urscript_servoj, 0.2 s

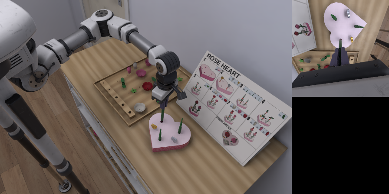R joints 3 94 88 107 85 90 -15, 504 -403 163, 0 0 -100, -100 10 0, 7. Torso joints 690. Base. Camera 3 -637 858, 55 35 -76, 54 -84 0
servoj([0.0479, 1.6491, 1.5349, 1.8745, 1.4842, 1.5774, -0.2572])
rq_move(239)
set_torso([0.690])
set_base([0.000, 0.000, 0.0000])

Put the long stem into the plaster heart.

servoj([0.0480, 1.6432, 1.5430, 1.8795, 1.4918, 1.5707, -0.2608])
rq_move(255)
set_base([0.000, 0.000, 0.0001])
